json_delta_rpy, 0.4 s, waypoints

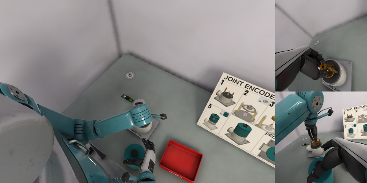R 286 30 125, -13 78 -62, 99 17 0, 96, tips 15 -12 123, 21 106 124, 5 106 126. L 416 152 114, 0 -1 -100, -43 -90 1, 19, tips 13 -30 124, 24 -63 125, 6 -63 125. Base. Camera 189 -201 893, 31 50 -81, 79 -61 -7

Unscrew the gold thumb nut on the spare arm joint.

{"right": {"position": {"x": -0.1, "y": 0.3, "z": 0.1}, "thumb": {"thumb_x": 0.3, "thumb_y": -0.1, "thumb_z": 0.6}, "index": {"index_x": 0.0, "index_y": -0.9, "index_z": 0.1}, "middle": {"middle_x": 0.0, "middle_y": 0.2, "middle_z": 0.0}}, "left": {"position": {"x": 1.3, "y": 0.3, "z": 4.4}, "rotation": {"roll": 0.4, "pitch": -0.3, "yaw": 1.2}, "grip": 0.05, "thumb": {"thumb_x": 5.0, "thumb_y": -14.8, "thumb_z": -3.8}, "index": {"index_x": -2.0, "index_y": 6.0, "index_z": -2.0}, "middle": {"middle_x": 0.2, "middle_y": 5.9, "middle_z": -2.0}}, "base": {"forward": 0.1, "left": 0.0, "turn_left": 0.0}}
